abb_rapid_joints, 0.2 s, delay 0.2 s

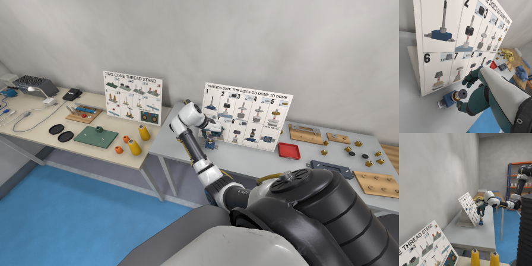R joints 20 2 90 -38 -111 86, 434 -349 97, 1 0 -100, -17 -98 0, 43, tips 15 18 124, 24 76 126, 6 76 125, -10 40 66, -21 39 60. Torso joints 440. Base. Head -32 50. Camera 58 -44 688, 54 -34 -77, -53 -85 0
MoveAbsJ [20.2,1.8,89.5,-38.0,-111.0,85.8], vmax, fine, tool0;
g_MoveTo 42.9;
Set_thumb [15.0,17.8,124.2];
Set_index [23.5,75.6,125.6];
Set_middle [5.7,75.9,124.9];
Set_ring [-10.1,40.2,66.2];
Set_little [-21.4,38.7,59.9];
Set_torso [439.9];
Set_base [0.0,0.0,0.0];
Set_head [-32.1,50.0];

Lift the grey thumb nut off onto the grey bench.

MoveAbsJ [20.7,1.5,88.2,-37.9,-111.5,87.0], vmax, fine, tool0;
g_MoveTo 40.9;
Set_thumb [15.0,20.4,124.2];
Set_index [23.5,72.6,125.7];
Set_middle [6.2,73.9,124.9];
Set_little [-21.2,38.6,59.9];
